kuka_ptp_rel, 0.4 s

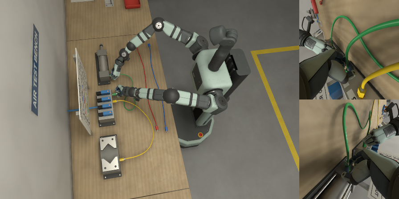R joints 114 30 30 78 -2 -15 -130, 666 -195 37, 68 -13 -72, 0 98 -18, 5, tips 15 27 90, 15 50 92, 5 38 53, -8 37 47. L joints 115 -7 26 72 -3 -2 -97, 645 -45 31, 67 13 -73, 1 98 18, 0, tips 16 -32 89, 17 -39 89, 5 -37 53, -8 -35 48. Torso joints 695. Base. Camera 621 645 1522, -12 -38 -92, -98 17 6

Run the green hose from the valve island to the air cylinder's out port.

R: PTP_REL {A1 -0.52, A2 -0.43, A3 0.17, A4 -1.05, A5 -0.05, A6 -0.49, A7 0.20}
R: GRIP(0.0)
L: PTP_REL {A1 -0.88, A2 -0.18, A3 -0.20, A4 -1.90, A5 -0.16, A6 -1.11, A7 -0.07}
L: SET_thumb({thumb_x 0.1, thumb_y 1.5, thumb_z 0.9})
L: SET_index({index_x -0.4, index_y -1.7, index_z 0.9})
L: SET_middle({middle_x 0.0, middle_y 0.7, middle_z 5.1})
L: SET_ring({ring_x 0.0, ring_y -0.1, ring_z 3.4})
